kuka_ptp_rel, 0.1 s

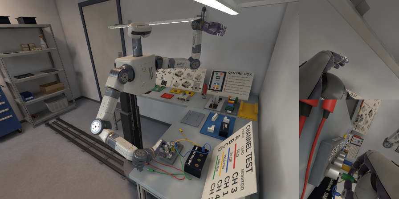R joints -2 39 -3 85 -63 74 9, 478 -263 75, 76 56 -32, -58 81 4, 2, tips 18 34 106, 18 58 108, 6 45 63, -10 44 56, -22 42 50. L joints 78 46 -6 107 77 -90 105, 509 245 722, 34 -93 -14, -92 -36 16, 96, tips 15 12 123, 21 -106 124, 4 -106 125, -13 -107 122, -28 -104 102. Torso joints 823. Base. Camera 763 -825 722, -55 72 -43, 81 58 -6

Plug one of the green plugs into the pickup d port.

R: PTP_REL {A1 0.05, A2 -0.01, A3 -0.03, A4 -0.12, A5 0.01, A6 0.04, A7 -0.06}
R: GRIP(0.0)
